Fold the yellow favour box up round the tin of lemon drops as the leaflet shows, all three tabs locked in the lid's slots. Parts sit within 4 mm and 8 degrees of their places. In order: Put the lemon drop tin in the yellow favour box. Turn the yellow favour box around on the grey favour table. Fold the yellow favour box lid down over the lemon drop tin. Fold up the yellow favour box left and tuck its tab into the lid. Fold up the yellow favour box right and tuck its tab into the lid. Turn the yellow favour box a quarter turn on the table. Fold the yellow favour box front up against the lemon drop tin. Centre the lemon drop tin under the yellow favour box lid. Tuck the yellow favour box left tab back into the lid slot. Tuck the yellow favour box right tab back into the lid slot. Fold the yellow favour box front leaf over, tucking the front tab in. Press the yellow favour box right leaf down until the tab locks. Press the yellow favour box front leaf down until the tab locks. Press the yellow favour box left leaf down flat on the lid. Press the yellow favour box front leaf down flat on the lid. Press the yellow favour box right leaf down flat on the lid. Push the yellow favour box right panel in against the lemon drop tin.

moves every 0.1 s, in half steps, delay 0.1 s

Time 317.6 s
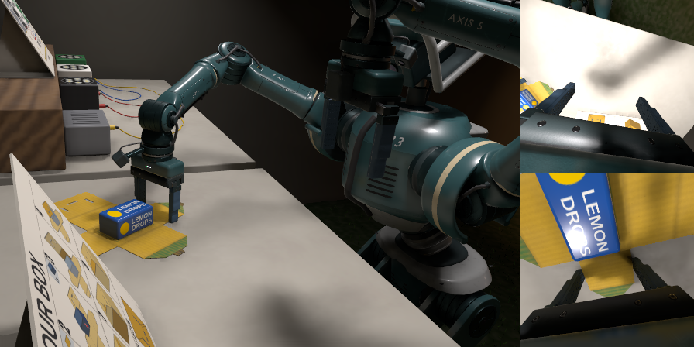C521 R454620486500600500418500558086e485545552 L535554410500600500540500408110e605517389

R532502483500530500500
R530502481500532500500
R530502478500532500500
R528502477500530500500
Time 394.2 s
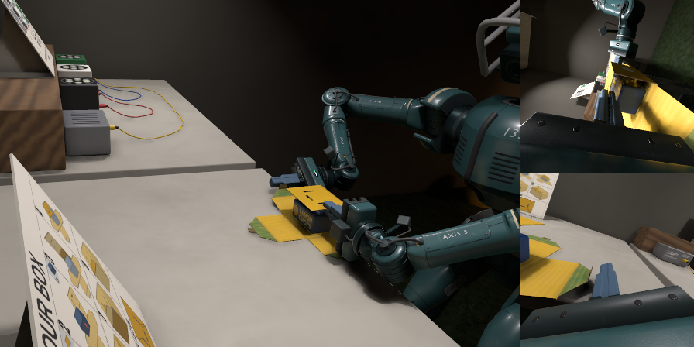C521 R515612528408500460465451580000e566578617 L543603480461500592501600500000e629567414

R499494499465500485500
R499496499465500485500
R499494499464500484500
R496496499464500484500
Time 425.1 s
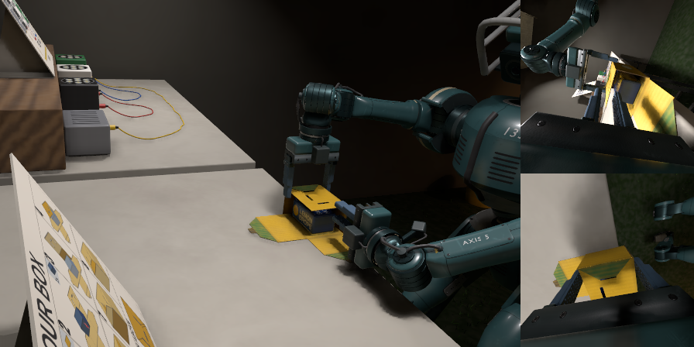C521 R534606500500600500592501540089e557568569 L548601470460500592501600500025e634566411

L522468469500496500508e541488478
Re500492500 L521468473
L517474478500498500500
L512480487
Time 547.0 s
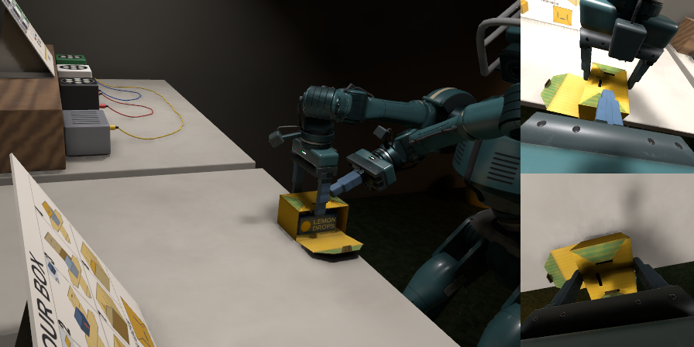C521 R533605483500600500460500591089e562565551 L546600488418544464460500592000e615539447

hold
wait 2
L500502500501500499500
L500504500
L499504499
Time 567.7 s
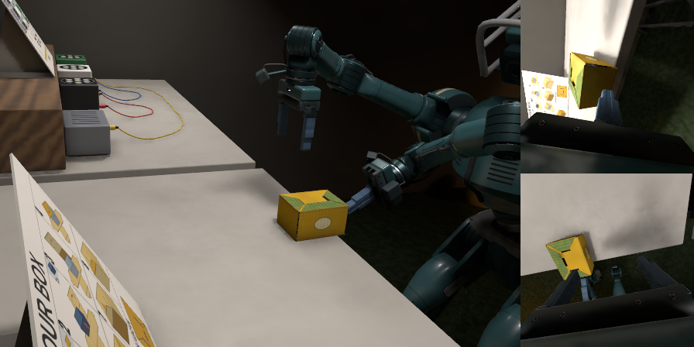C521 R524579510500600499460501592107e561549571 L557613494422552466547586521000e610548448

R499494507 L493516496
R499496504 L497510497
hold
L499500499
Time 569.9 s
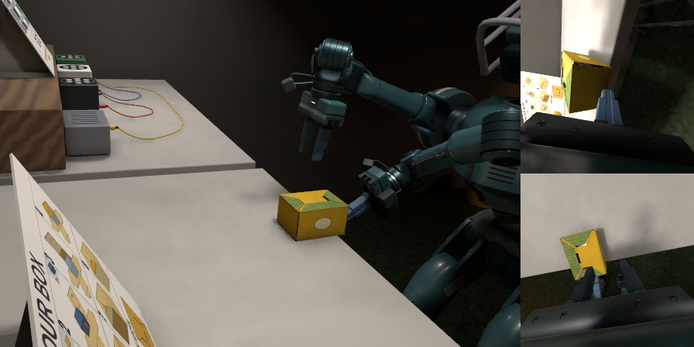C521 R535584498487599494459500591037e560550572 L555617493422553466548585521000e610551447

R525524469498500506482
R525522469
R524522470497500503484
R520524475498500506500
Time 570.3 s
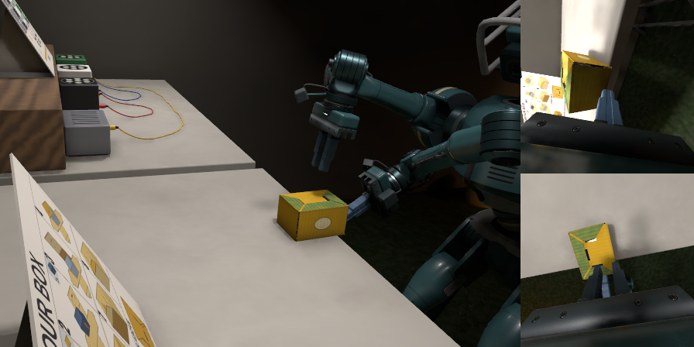C521 R539588493484598493459500591015e560551570 L555617493422553466548585521000e610551447

R517530481498498506490
R515534484
R510536485499500501500
R505532488497500503500
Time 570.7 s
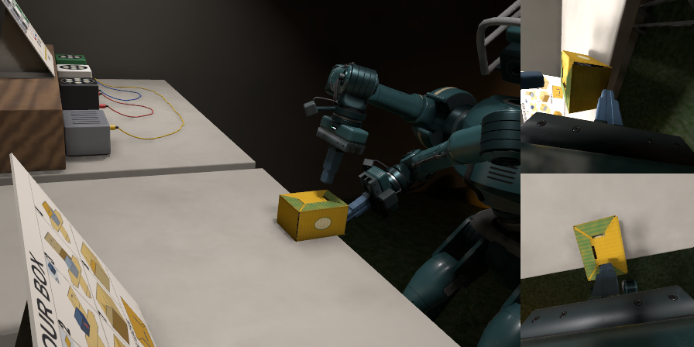C521 R543596488481598491459500591000e559554567 L555617493422553466548585521000e610551447

R502524494e500504500
R501516499
R501508499
hold
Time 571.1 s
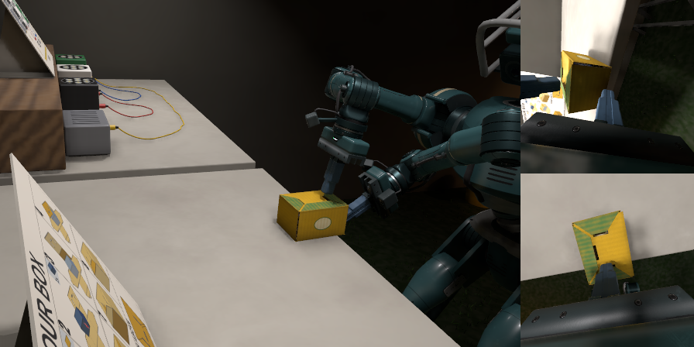C521 R543599487480597490459501591000e559555567 L555617493422553466548585521000e610551447

R500502500
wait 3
R501502501
R501506501
R500508500
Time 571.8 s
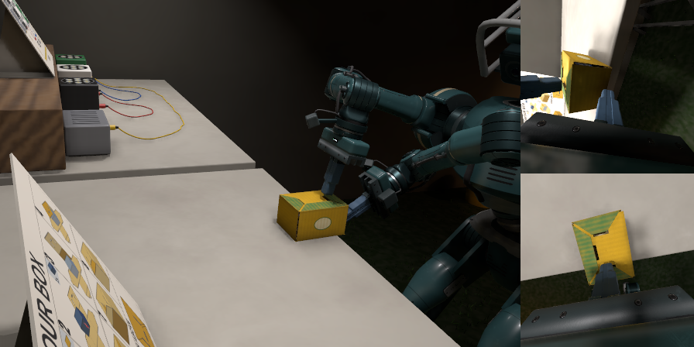C521 R543600487480597490459501591000e559555567 L555617493422553466548585521000e610551447

R500506500
R500504500
R500504500
R500504500
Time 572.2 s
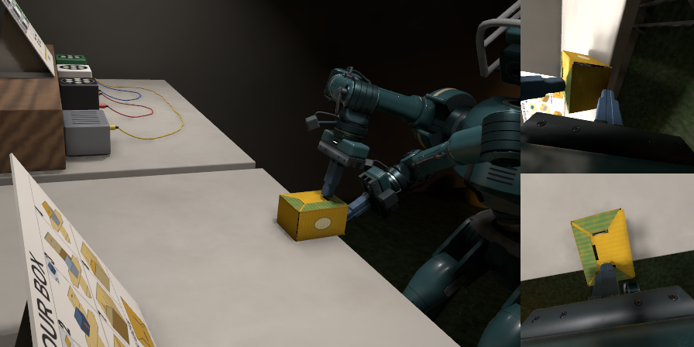C521 R543601487480597490459501591000e559556567 L555617493422553466548585521000e610551447

hold
R500502500
hold
hold
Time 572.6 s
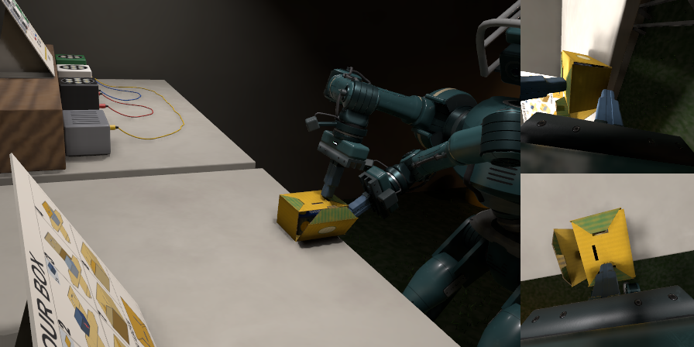C521 R543602487480597490459501591000e559556567 L555617493422553466548585521000e610551447

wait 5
R500504500
hold
hold
R500506500
hold
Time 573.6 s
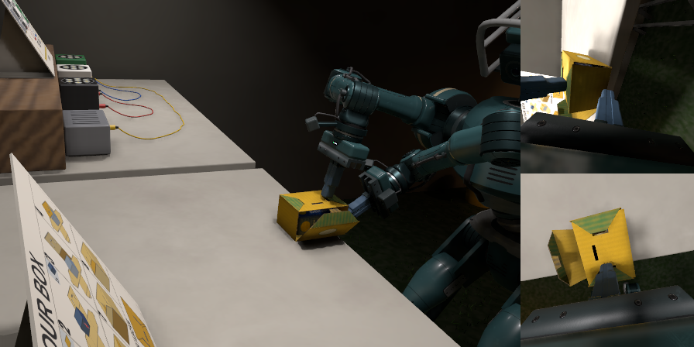C521 R543602487480597490459501591000e559556567 L555617493422553466548585521000e610551447

hold
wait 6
R500502500
R500498500
R500492497
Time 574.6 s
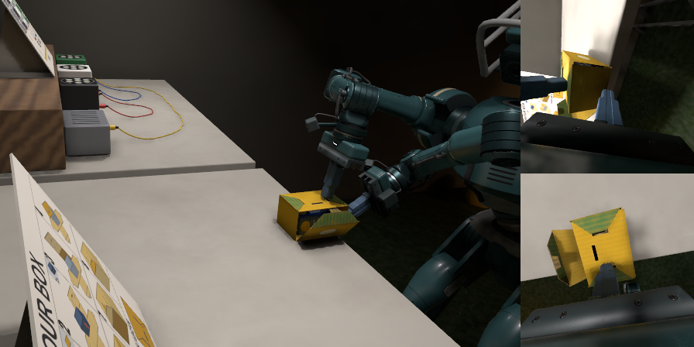C521 R543602487480597490459501591000e559556567 L555617493422553466548585521000e610551447

R500484494501500499500
R499476492503500497514
R499474483502500494506
R498478472502500491507
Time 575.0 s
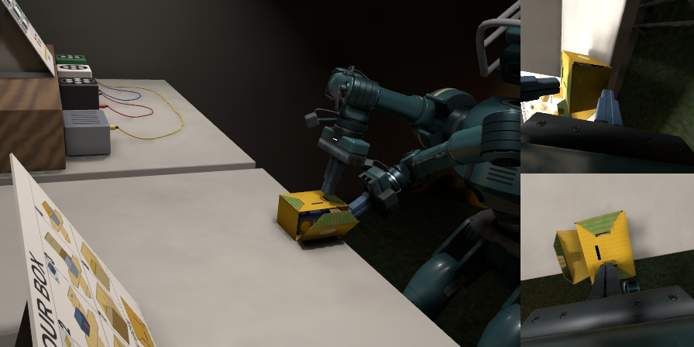C521 R543598485482598492459500591002e560555564 L555617493422553466548585521000e610551447

R495486463501500490500
R492492461502500489503
R490498459499500486500
R490500459496500486504
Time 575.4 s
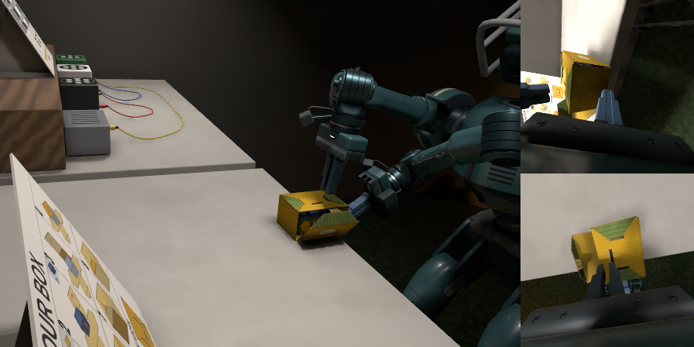C521 R542596479489599493459502591009e562555557 L555617493422553466548585521000e610551447

R490500459495500485500
R490498459495498485504
R492498458496498486500
R493500459496500489500
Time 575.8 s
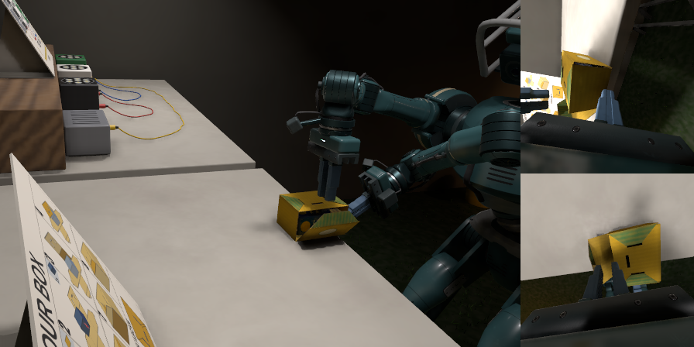C521 R540595470501599490459510591017e566557546 L555617493422553466548585521000e610551447

R499508465498500493500
R500514473
R500514482
R498510490
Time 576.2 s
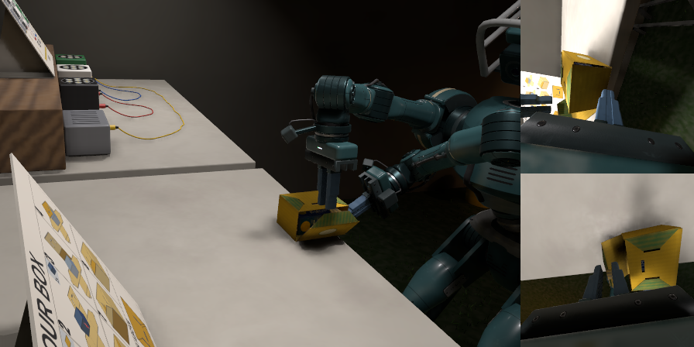C521 R540597464506599489459512590017e572558535 L555617493422553466548585521000e610551447

R498504496
hold
hold
R500500500 L503496500
R500504500 L506490500
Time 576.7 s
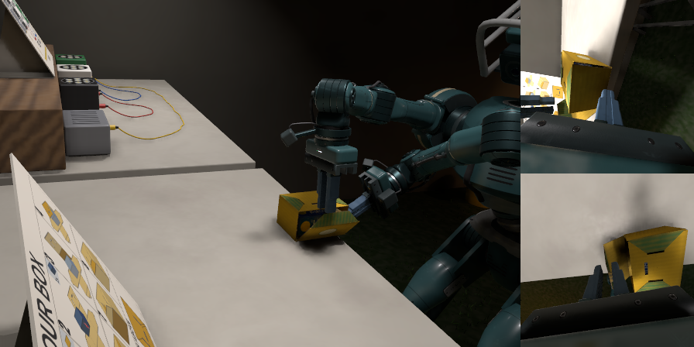C521 R540598463505599489459512590017e573559533 L555617493422553466548585521000e610551447

R501506499 L510482498
R501510499 L514476496499500501500
R500512497 L516466491499500504500
R500514497 L516458488498500506500
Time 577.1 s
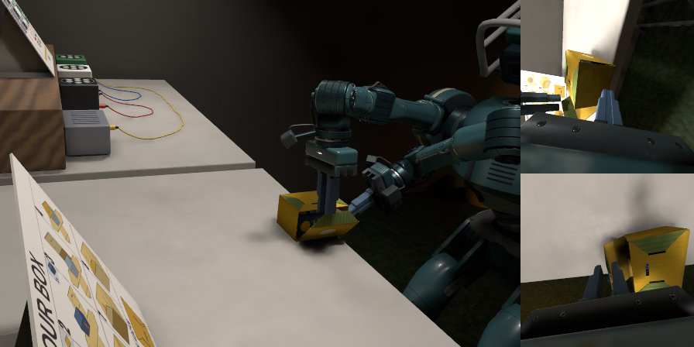C521 R540600462505599489459512590017e573560533 L557612492422552466547586521000e612548445

R500516497 L513456479495498503500
R500516497 L510458474490498502500
R499514499 L505462467489498501500
R499510499500500500503 L502466464489500501500
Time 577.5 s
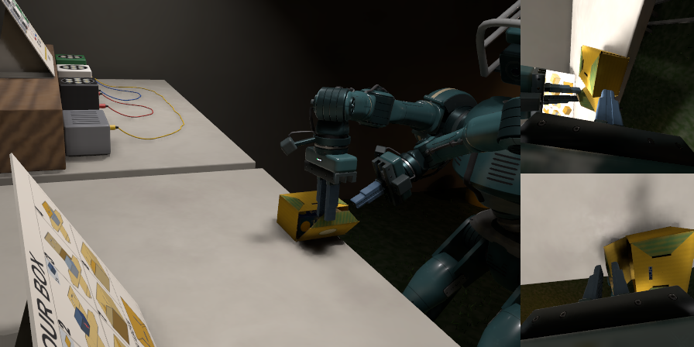C521 R540602462505599489459512590017e573561533 L560605488421549464545587518000e615543443

L501468463486500501500
R500502500500500500492 L496470465486500501500e522472487
R503502500 L484474464490500502500
R500502500500500500483 L472482465495500503500
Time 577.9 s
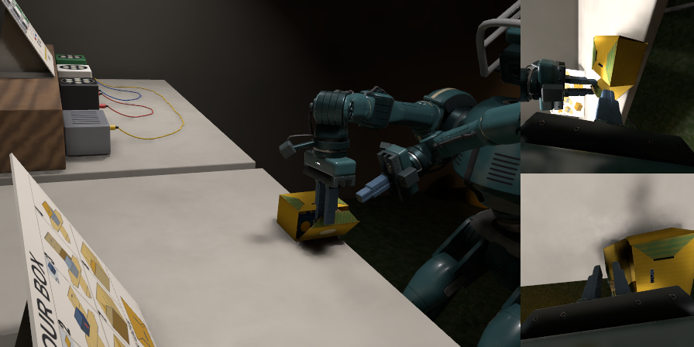C521 R540604462505599489459512590018e572562533 L560598481420545459545589510000e620538439

R500502500 L464490468496500504500
L463492475
L462498477497500503500
L460504478
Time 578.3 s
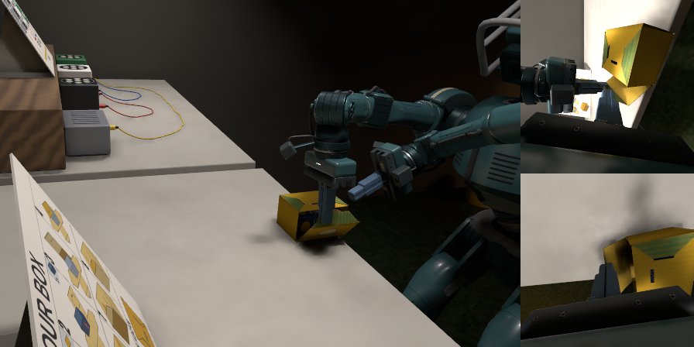C521 R540604462505599489459512590000e572562533 L553595475419541458543590507000e622537436

L463508481
L469508483
L478508489
L487506494
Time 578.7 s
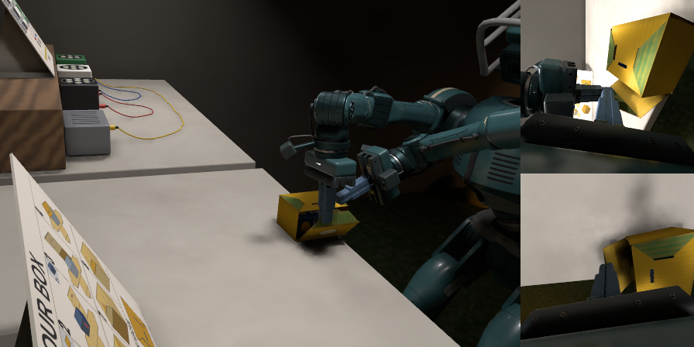C521 R540604462505599489459512590000e572562533 L546596470419540458542591506000e621540435

L494502498
hold
L500500500
hold
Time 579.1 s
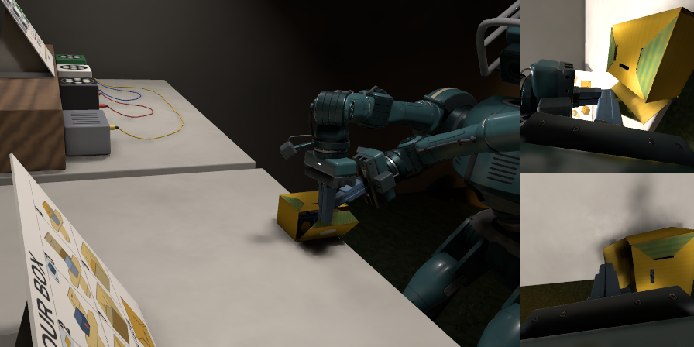C521 R540604462505599489459512590000e572562533 L544597470419540458542591506000e621541435

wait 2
L501502499
L501504496
L500506494
L501508496
L501508499
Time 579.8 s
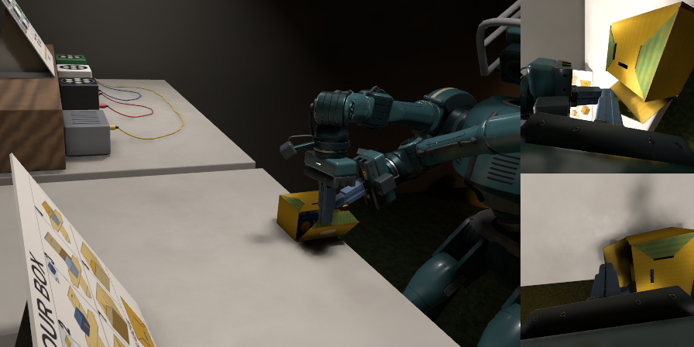C521 R540604462505599489459512590000e572562533 L544598469419540458542591506000e621541434

L501508499
L501510499
L501510499
L501510499
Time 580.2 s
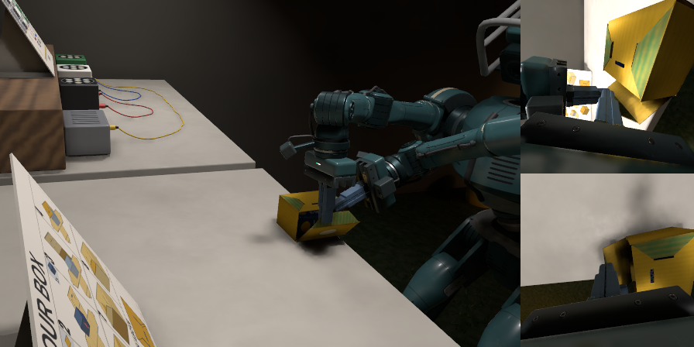C521 R540604462505599489459512590000e572562533 L544599468419540458542591506000e621542434

L501510499
L503510497e499500501
L501508496
L500506497
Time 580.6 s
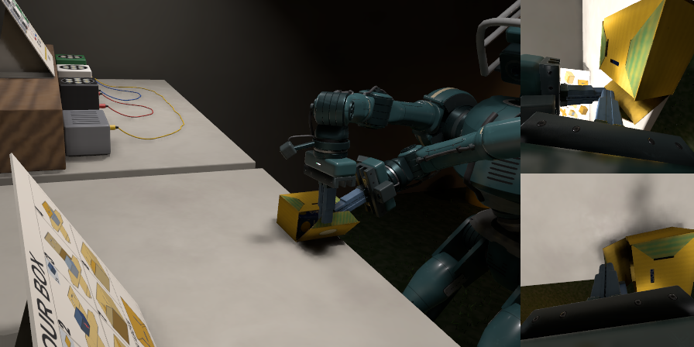C521 R540604462505599489459512590000e572562533 L545601468419540458542591506000e620543434

L500506497
L501506496
hold
hold
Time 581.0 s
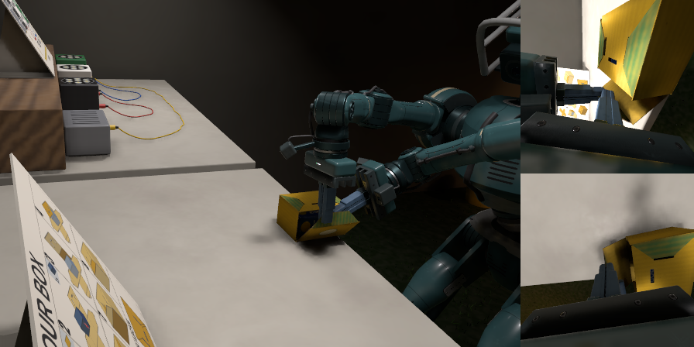C521 R540604462505599489459512590000e572562533 L545603467419540458542591506000e620543434

hold
L499500501
L499502504
L498502506
L496502507
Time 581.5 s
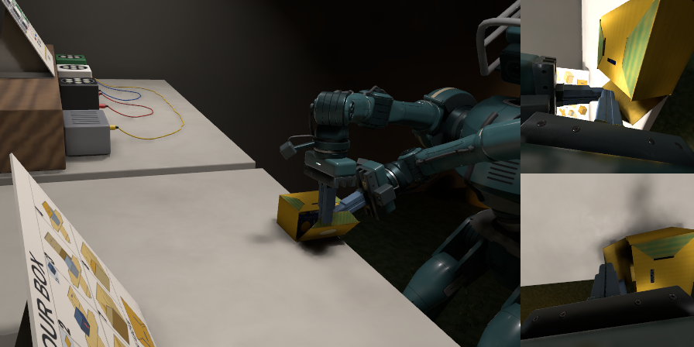C521 R540604462505599489459512590000e572562533 L545603468419540458542591506000e620543434

L496500510
L498498511
L501496511
L504496511
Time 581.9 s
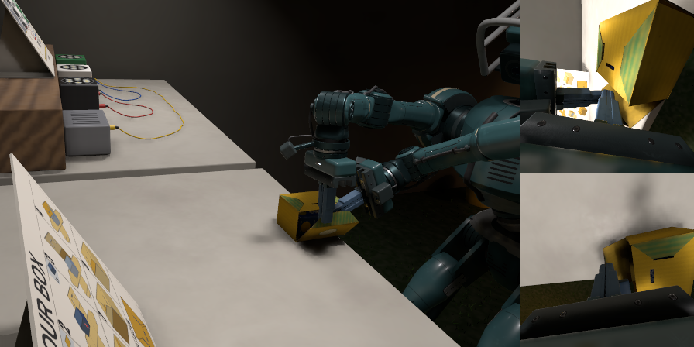C521 R540604462505599489459512590000e572562533 L544603470419540458542591506000e619543436

L512490513
L518486516
L522482517
L524482516
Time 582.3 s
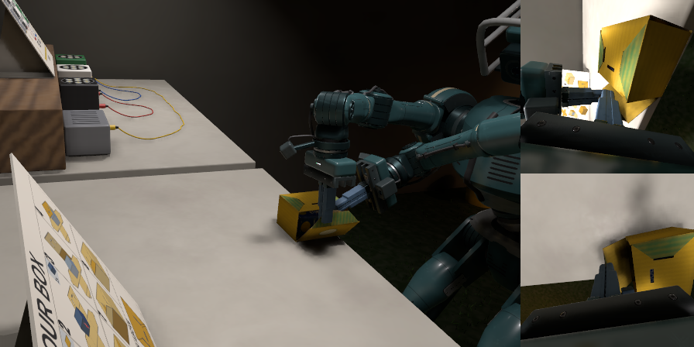C521 R540604462505599489459512590000e572562533 L547600473419540458542591506000e619542437

L525482517501500499500
L526486515
L525488514
L522490511501498499500
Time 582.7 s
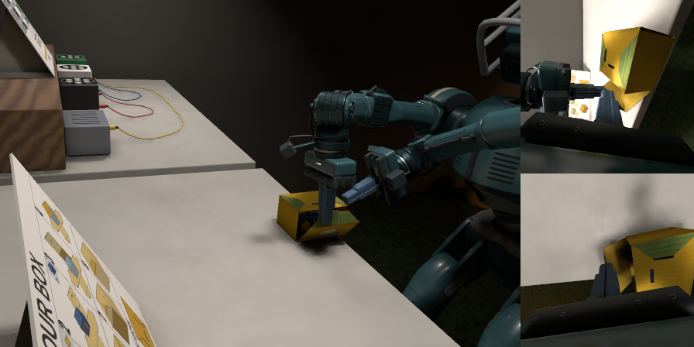C521 R540604462505599489459512590000e572562533 L552597476419541458542590507000e620540437

L518494510
L510496506
L504498504
hold
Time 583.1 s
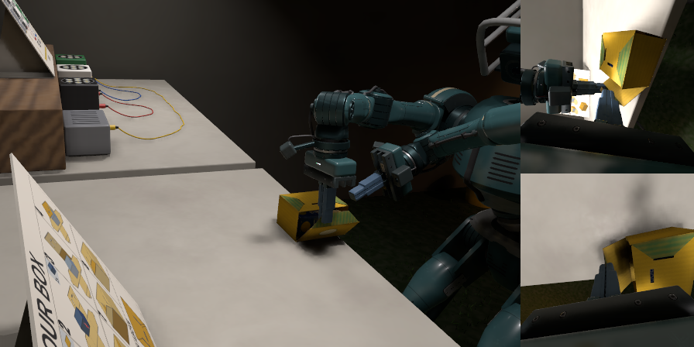C521 R540604462505599489459512590000e572562533 L555596478420542458543590508000e620538438

hold
hold
R500500500500500500514
R500500500500500500511
hold
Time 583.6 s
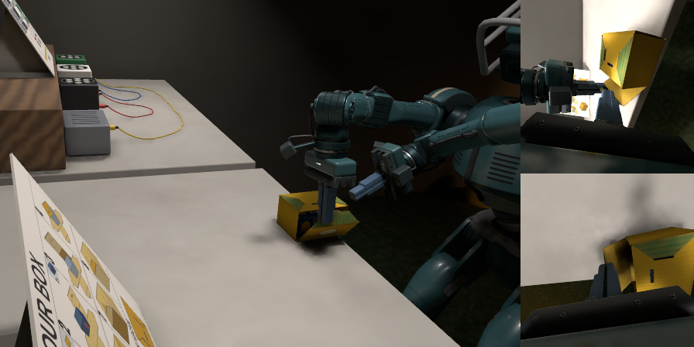C521 R540604462505599489459512590012e572562533 L555596478420542458543590508000e620538438

hold
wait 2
R500498500 L503502503e502494504
L509502505
R500494500 L518504510500500497500
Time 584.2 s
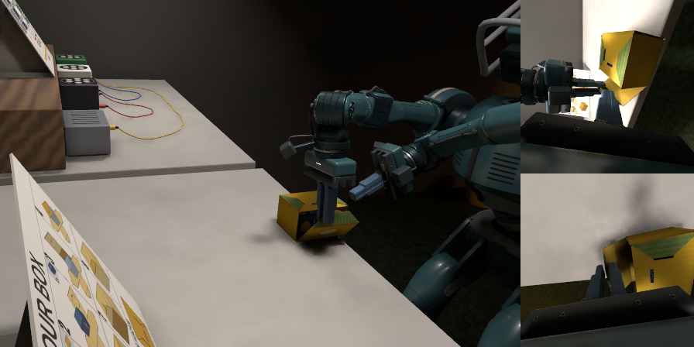C521 R540604462505599489459512590011e572562533 L556596478420542458543590508000e620538438

R500490500500500500503 L522508514503500497500
R500486503 L521518521507500498500
R500484503500500500496 L517526529513500498500
R503482500 L509534535513500498500
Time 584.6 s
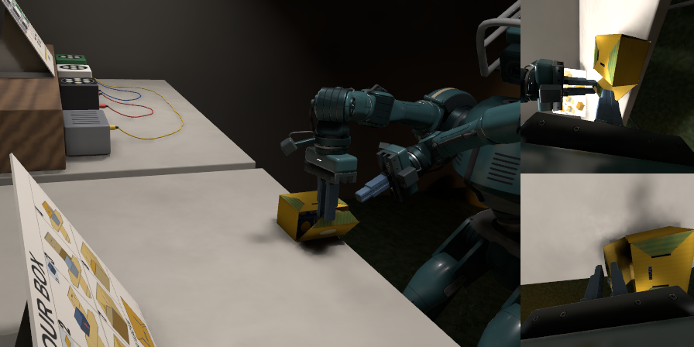C521 R540602462505599489459512590014e572561533 L560599482420545459544589511000e619538440

R507482498499500499494 L501538535513500498500
R511484496 L495540533513500498500
R514490496500500500495e498488506 L492538530513502498500
R518494495 L489540522510502498500
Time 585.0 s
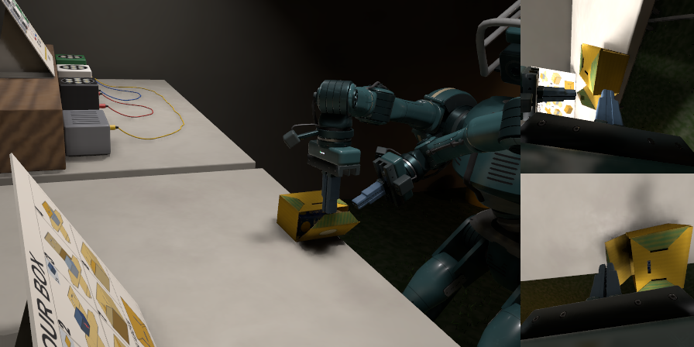C521 R542598462506599488459513590000e573559533 L560607489421550464546587519000e614544443

R518498497 L485540516505500497500
R517502499501500501500 L482536511
R517506499503500503500 L483530507500500497500
R514510499504500501500 L487522502
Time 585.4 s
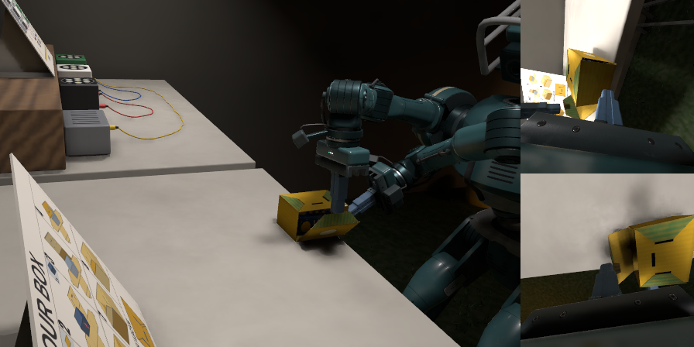C521 R546598461504599489459511590000e572558535 L556615492422552465548585522000e610550446

R510514501504500501500 L493512502501502499500
R506516502 L496506502
R503512503
R500508503
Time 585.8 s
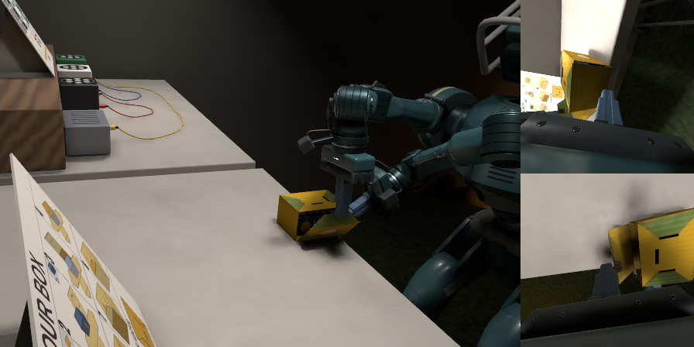C521 R547601461504600491459509591000e571559535 L555617492422553466548585522000e610551446

R500506503
hold
hold
hold
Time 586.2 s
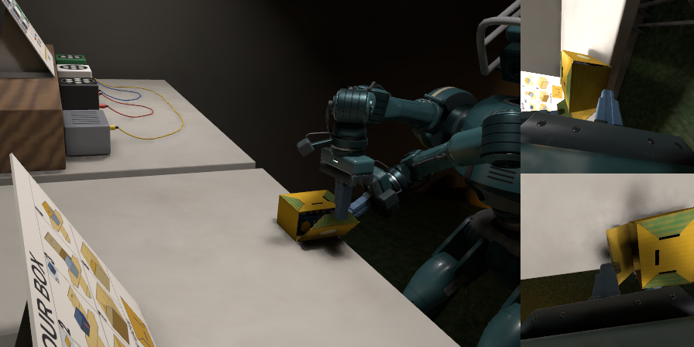C521 R547602462504600491459510591000e570560536 L555617492422553466548585522000e610551446

R500498500
hold
R499496501
R499494501
R498492506
R496492507
